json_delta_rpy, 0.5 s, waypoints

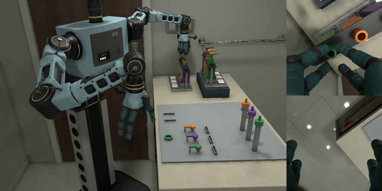R 470 -231 247, 0 0 -100, 0 100 0, 112, tips 19 -66 131, 19 66 131, -19 66 131, -19 -66 131. L 80 732 207, 0 1 -100, 11 -99 -1, 14, tips 18 15 131, 19 -15 131, -19 -14 131, -19 15 131. Base. Camera 983 -803 720, -58 69 -43, 78 63 -4

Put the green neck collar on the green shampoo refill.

{"right": {"position": {"x": 0.1, "y": 0.3, "z": 0.1}, "rotation": {"roll": 0.1, "pitch": 0.0, "yaw": 0.0}}, "left": {"position": {"x": 133.8, "y": -151.4, "z": -0.5}, "rotation": {"roll": -0.7, "pitch": -0.1, "yaw": -33.7}, "thumb": {"thumb_x": 0.0, "thumb_y": -0.2, "thumb_z": -0.1}, "index": {"index_x": 0.0, "index_y": -0.6, "index_z": 0.7}, "middle": {"middle_x": 0.0, "middle_y": 0.1, "middle_z": 0.5}, "ring": {"ring_x": 0.0, "ring_y": -0.3, "ring_z": -0.1}}, "base": {"forward": 0.0, "left": -0.1, "turn_left": 0.0}}
